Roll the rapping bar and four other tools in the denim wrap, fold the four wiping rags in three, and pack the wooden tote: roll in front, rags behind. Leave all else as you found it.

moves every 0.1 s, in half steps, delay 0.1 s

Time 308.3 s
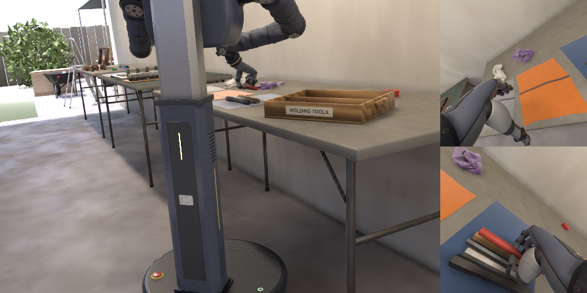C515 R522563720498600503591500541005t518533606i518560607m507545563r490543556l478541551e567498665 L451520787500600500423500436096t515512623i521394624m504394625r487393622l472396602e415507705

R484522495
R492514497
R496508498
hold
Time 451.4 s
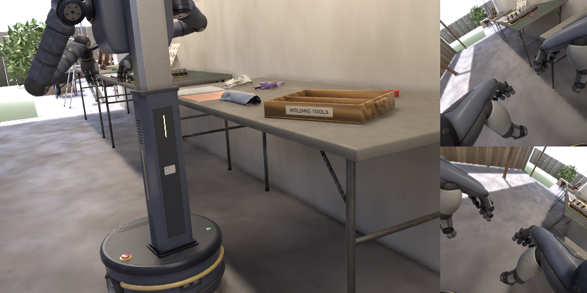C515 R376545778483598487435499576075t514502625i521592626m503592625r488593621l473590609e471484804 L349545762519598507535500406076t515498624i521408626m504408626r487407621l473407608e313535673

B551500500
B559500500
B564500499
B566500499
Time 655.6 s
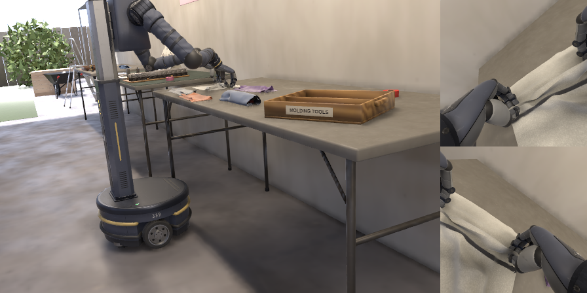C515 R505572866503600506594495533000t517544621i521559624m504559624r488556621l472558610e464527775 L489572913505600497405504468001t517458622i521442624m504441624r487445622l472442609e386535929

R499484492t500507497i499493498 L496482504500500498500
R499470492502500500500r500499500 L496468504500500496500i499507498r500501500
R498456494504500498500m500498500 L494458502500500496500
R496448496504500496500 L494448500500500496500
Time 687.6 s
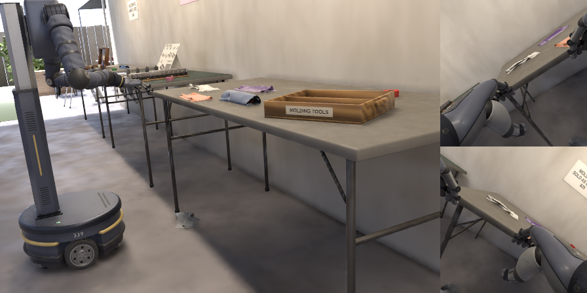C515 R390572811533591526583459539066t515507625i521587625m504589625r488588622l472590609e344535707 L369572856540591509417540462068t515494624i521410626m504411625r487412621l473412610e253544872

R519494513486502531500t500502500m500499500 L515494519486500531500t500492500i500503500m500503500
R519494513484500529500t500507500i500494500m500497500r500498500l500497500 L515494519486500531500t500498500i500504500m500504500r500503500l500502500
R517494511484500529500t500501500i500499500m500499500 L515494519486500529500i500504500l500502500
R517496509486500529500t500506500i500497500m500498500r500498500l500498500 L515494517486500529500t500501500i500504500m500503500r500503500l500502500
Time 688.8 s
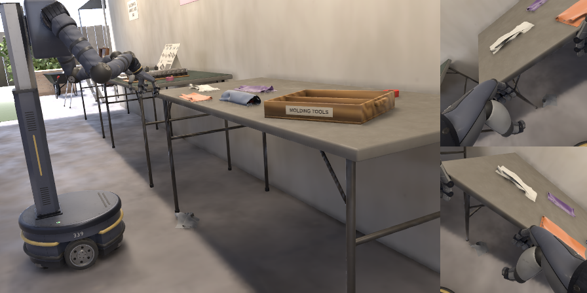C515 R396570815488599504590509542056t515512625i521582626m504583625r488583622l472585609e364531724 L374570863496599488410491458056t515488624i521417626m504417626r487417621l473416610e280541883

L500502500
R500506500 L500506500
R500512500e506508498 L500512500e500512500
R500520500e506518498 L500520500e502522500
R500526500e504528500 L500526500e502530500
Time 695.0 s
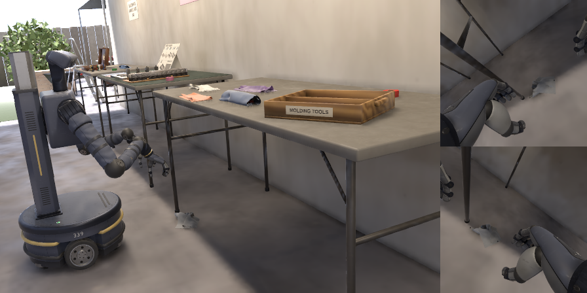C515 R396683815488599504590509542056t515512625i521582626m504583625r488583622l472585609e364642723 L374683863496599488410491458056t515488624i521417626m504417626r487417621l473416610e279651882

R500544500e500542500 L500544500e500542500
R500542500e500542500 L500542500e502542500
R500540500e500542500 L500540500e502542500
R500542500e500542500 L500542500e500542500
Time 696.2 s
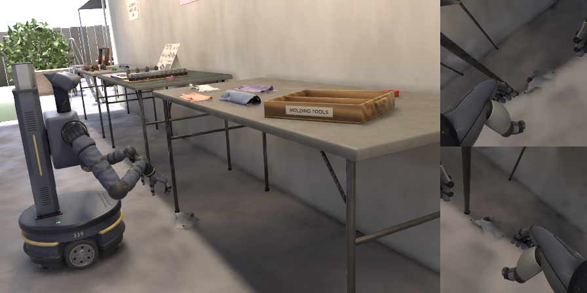C515 R396710815488599504590509542056t515512625i521582626m504583625r488583622l472585609e364669723 L374710863496599488410491458056t515488624i521417626m504417626r487417621l473416610e279678882

R500540500e500542500 L500542500e502542500
R500544500e500542498 L500544500e500542500
R500542500e500542498 L500542500e500542500
R500538500e500542500 L500538500e502542500
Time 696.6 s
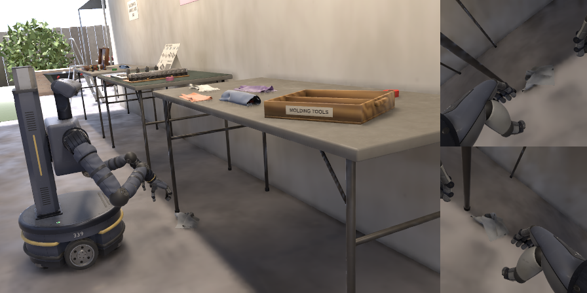C515 R396719815488599504590509542056t515512625i521582626m504583625r488583622l472585609e364678723 L374719863496599488410491458056t515488624i521417626m504417626r487417621l473416610e279687882

R500530500e504540500 L500530500e504542502
R500520500e504528500 L500520500e504530502
R500510500e502514500 Le502514500
R500502500
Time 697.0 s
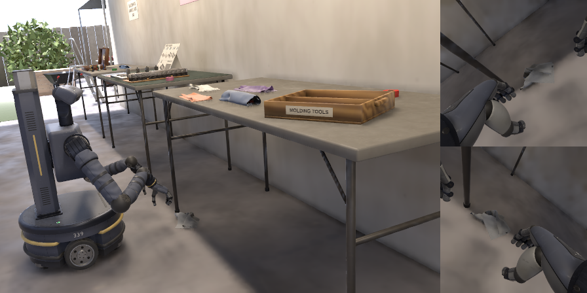C515 R396725815488599504590509542056t515512625i521582626m504583625r488583622l472585609e364686724 L374725863496599488410491458056t515488624i521417626m504417626r487417621l473416610e280696883

hold
hold
hold
R500508500e500506500 L500508500e500506500
R500522500e500520500 L500522500e500520500
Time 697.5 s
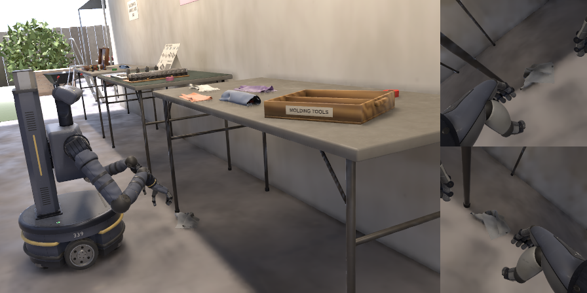C515 R396725815488599504590509542056t515512625i521582626m504583625r488583622l472585609e364686724 L374725863496599488410491458056t515488624i521417626m504417626r487417621l473416610e280696883

R500538500e498536500 L500538500e500536500
R500550500e496544498 L498550500e498544498
R500550500e498544498 L500552500e498544498
R500546500e498542500 L500546500e500542500
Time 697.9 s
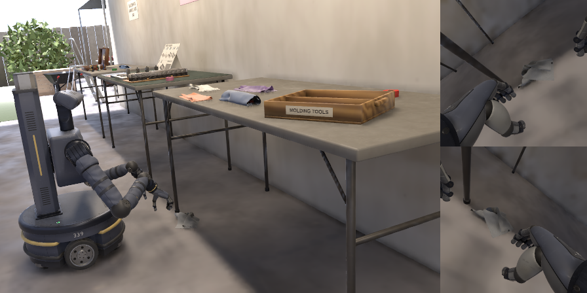C515 R396734815488599504590509542056t515512625i521582626m504583625r488583622l472585609e364692723 L374733863496599488410491458056t515488624i521417626m504417626r487417621l473416610e279702882

R500542500e500542500 L500542500e502542500
R500542500e500544500 L500542500e500542500
R500542500e500542500 L500542500e502542500
R500532500e502540500 L500532500e504540502
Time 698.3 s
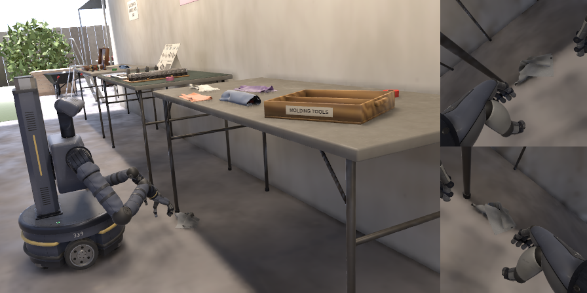C515 R396743815488599504590509542056t515512625i521582626m504583625r488583622l472585609e364702723 L374743863496599488410491458056t515488624i521417626m504417626r487417621l473416610e279711882

R500516500e504526500 L500516500e504528502
hold
hold
hold
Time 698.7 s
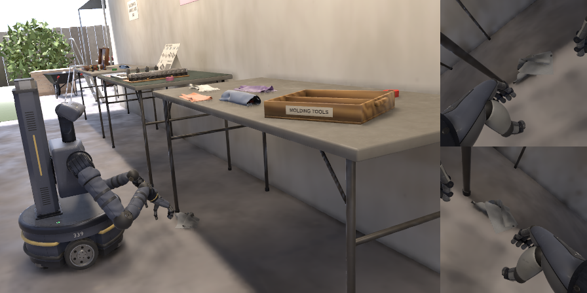C515 R396746815488599504590509542056t515512625i521582626m504583625r488583622l472585609e364707723 L374746863496599488410491458056t515488624i521417626m504417626r487417621l473416610e280717883

hold
R502504506500496498500
R507506512502490498500
R514508521502484498500
R518510529502476498500
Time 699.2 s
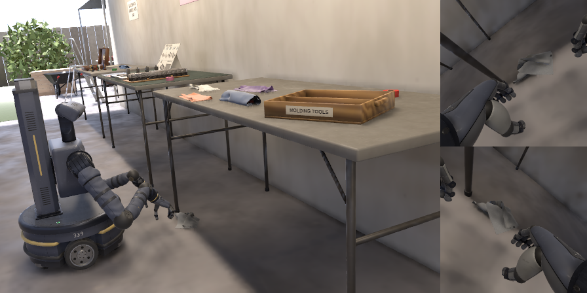C515 R397747816489599504589508545056t515512625i521582626m504583625r488583622l472585609e365707724 L374746863496599488410491458056t515488624i521417626m504417626r487417621l473416610e280717883

R521510535502472498500
R521512539502470496500
R523512540504470496500
R523512538504468496500
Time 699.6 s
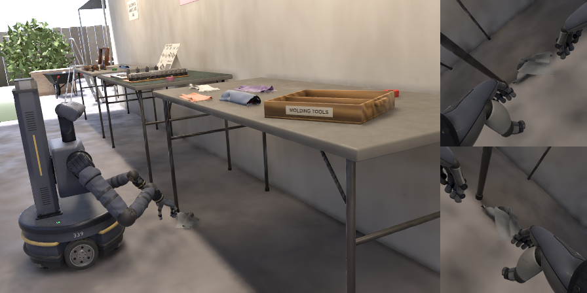C515 R401749823490599503579506561056t515512625i521582626m504583625r488583622l472585609e369705728 L374746863496599488410491458056t515488624i521417626m504417626r487417621l473416610e280717883

R523516536504468496500
R523520538502470496500
R523526538502470496500
R523528538502470496500
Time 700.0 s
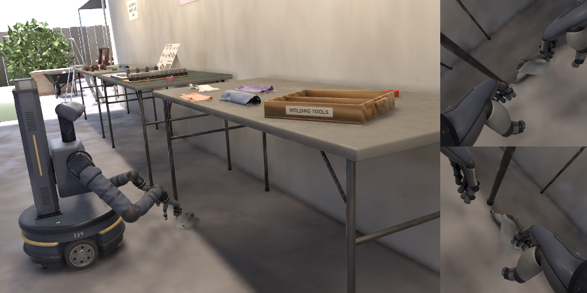C515 R406753831492600502563503578056t515512625i521582626m504583625r488583622l472585609e373703734 L374746863496599488410491458056t515488624i521417626m504417626r487417621l473416610e280717883

R521530539502470496500
R521530539502470496500
R521530537502470496500
R521526535504472496500
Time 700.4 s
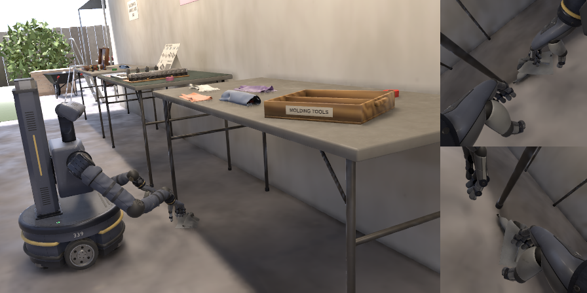C515 R411759840495600501543501590056t515512625i521582626m504583625r488583622l472585609e377700743 L374746863496599488410491458056t515488624i521417626m504417626r487417621l473416610e280717883

R516520527502480498500
R511512515502488498500
R505506508
hold
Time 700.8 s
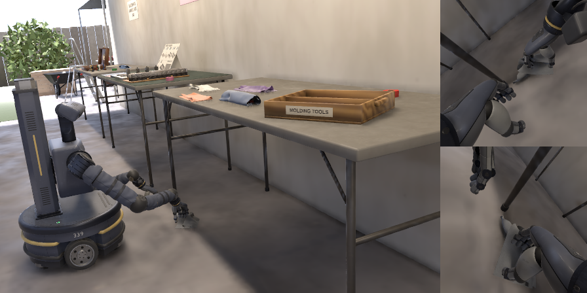C515 R414763845496600502529499596056t515512625i521582626m504583625r488583622l472585609e378698751 L374746863496599488410491458056t515488624i521417626m504417626r487417621l473416610e280717883

hold
hold
R500506498t500502500r500494500l500495500
R498514496t500506500i500497500m500498500
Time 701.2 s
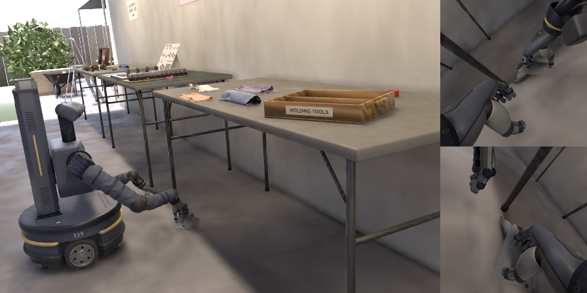C515 R415764846496600503529499596056t515512625i521582626m504583625r488583622l472585609e378698751 L374746863496599488410491458056t515488624i521417626m504417626r487417621l473416610e280717883

R498524496t500502500i500500499m500499500l500496500
R498530496500498500500t500507499i500496499m500497500r500497500l500497500
R498528496t500499500i500499500m500498500r500503500l500502500
R500520496t500498500r500503500
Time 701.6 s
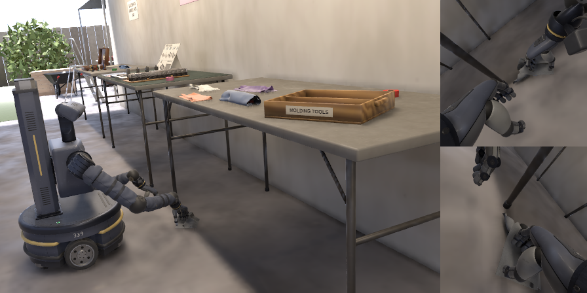C515 R414769845496600502528499596048t515517624i521579625m504581625r488577622l472579609e377700752 L374746863496599488410491458056t515488624i521417626m504417626r487417621l473416610e280717883

hold
R500502500
hold
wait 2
R500504500
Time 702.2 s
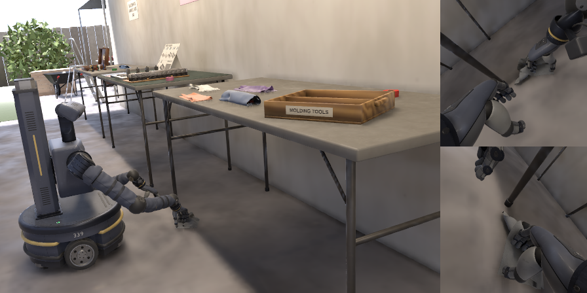C515 R414771845496600502528499596051t515514624i521580626m504580625r488580622l472582609e376700752 L374746863496599488410491458056t515488624i521417626m504417626r487417621l473416610e280717883

R500506500
R500508500
R500506500
R500508498
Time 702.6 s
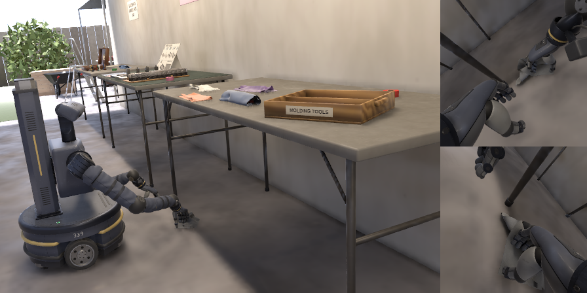C515 R414771845496600503528498596051t515513624i521579626m504580625r488580622l472582609e376700753 L374746863496599488410491458056t515488624i521417626m504417626r487417621l473416610e280717883

hold
R498508498
Rt500501500m500501500
hold
Rt500502500i500499500m499500500r500496500l500496500
Rt501508500i500496500m500498500r500494500l500494500
Rt501515498i500492499m500496499
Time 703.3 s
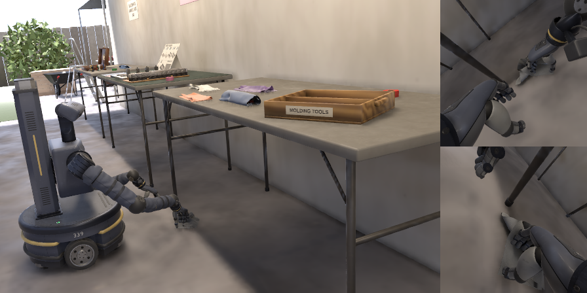C515 R414772845496600502528499596051t515513624i521579626m504580625r488578622l472580609e376700753 L374746863496599488410491458056t515488624i521417626m504417626r487417621l473416610e280717883

Rt501519497i500491498m500495499
Rt501519497i500492499m500495500r500497500l500497500
Rt501514498i500494499m500495500r500496500l500496500
Rt501509499i500494500m500494500r500494500l500495500
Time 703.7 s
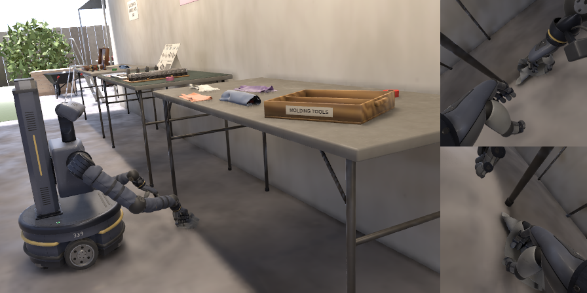C515 R414772845497600503528499596026t516531622i521569624m504575624r488573622l472575609e376700753 L374746863496599488410491458056t515488624i521417626m504417626r487417621l473416610e280717883

R500508496t500506499i500494499m500493500r500494500l500495500
R500508496500500500500t500505499i500495500m500493500r500495500l500495500
Rt500505499i500495499m500493500r500495500l500495500
R498510494t500504499i500496499r500496500l501496500
